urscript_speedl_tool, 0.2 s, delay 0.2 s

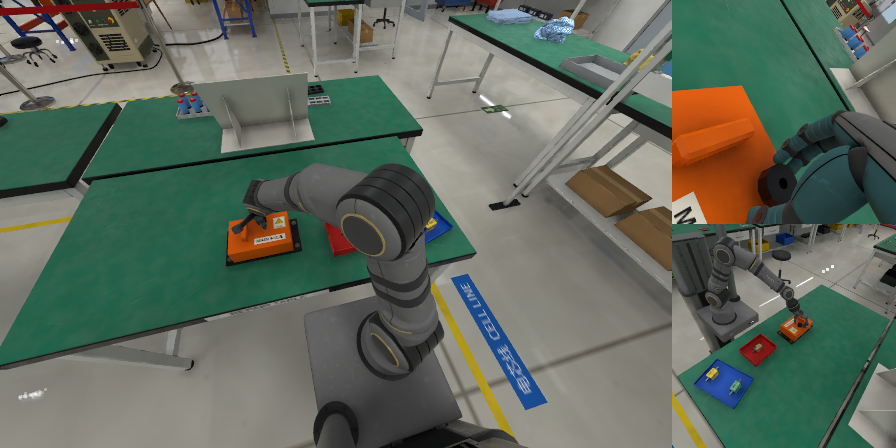R -229 545 403, 1 100 0, -59 1 80, 40, tips 13 13 104, 18 65 105, 3 66 105. Base. Head -14 54. Camera 623, 0 81 58, 100 0 0

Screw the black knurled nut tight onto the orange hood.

speedl(in_tool([0.000, 0.000, 0.000, -0.02, 0.01, -1.66]), a=5)
rq_move(128)
set_thumb([0.000, 0.000, 0.000])
set_index([0.000, 0.000, 0.000])
set_middle([0.000, 0.000, 0.000])
set_base([0.000, 0.000, 0.00])
set_head([0.00, 0.00])
